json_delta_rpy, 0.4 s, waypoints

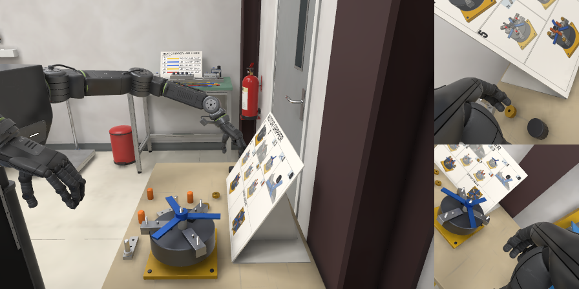R 442 -220 275, 0 0 -100, 91 42 0, 55, tips 12 5 105, 18 73 105, 3 73 105, -10 73 102, -23 75 91. L 599 478 79, 0 -1 -100, -97 25 0, 59, tips 12 -3 105, 20 -75 106, 6 -75 106, -8 -34 55, -18 -33 50. Base. Camera 816 -560 542, -24 90 -38, 97 26 -1

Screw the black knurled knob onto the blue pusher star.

{"right": {"position": {"x": -0.1, "y": -0.2, "z": -0.1}, "thumb": {"thumb_x": 0.7, "thumb_y": 0.2, "thumb_z": 0.3}, "index": {"index_x": 0.0, "index_y": 0.1, "index_z": 0.0}, "middle": {"middle_x": 0.0, "middle_y": -0.1, "middle_z": 0.0}, "ring": {"ring_x": 0.0, "ring_y": 0.1, "ring_z": 0.0}, "little": {"little_x": 0.1, "little_y": 0.7, "little_z": 0.1}}, "left": {"position": {"x": -0.5, "y": 0.6, "z": -32.1}, "rotation": {"roll": 0.4, "pitch": -0.2, "yaw": -0.6}, "thumb": {"thumb_x": 0.1, "thumb_y": 0.1, "thumb_z": -0.1}, "index": {"index_x": -0.2, "index_y": 0.4, "index_z": 0.0}, "middle": {"middle_x": 0.0, "middle_y": -0.2, "middle_z": 0.0}, "ring": {"ring_x": 0.0, "ring_y": 0.0, "ring_z": 0.1}, "little": {"little_x": 0.3, "little_y": 0.0, "little_z": -0.7}}, "base": {"forward": 0.0, "left": 0.1, "turn_left": 0.0}}
